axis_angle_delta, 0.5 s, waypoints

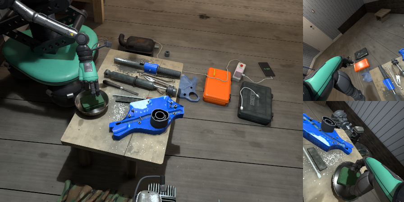R 339 -417 89, 0 0 -100, 36 -93 0, 44, tips 15 16 125, 24 76 126, 7 74 126, -9 40 66, -22 39 60. L 591 -76 426, 0 0 -100, -100 0 0, 96, tips 15 12 123, 21 -106 124, 4 -106 125, -13 -107 122, -28 -104 102. Camera 590 -1219 929, 1 68 -74, 99 8 8

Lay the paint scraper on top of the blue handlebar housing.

right position: 2.7 5.4 -0.2; rotation: 0.00 0.01 -1.00 21.1; gripper: 2.8; thumb: 0.0 0.8 0.0; index: 0.0 -0.8 0.0; middle: 0.0 -0.6 0.0; ring: -0.1 0.0 0.0; little: 0.1 0.0 0.0
left position: 0.0 0.0 0.1
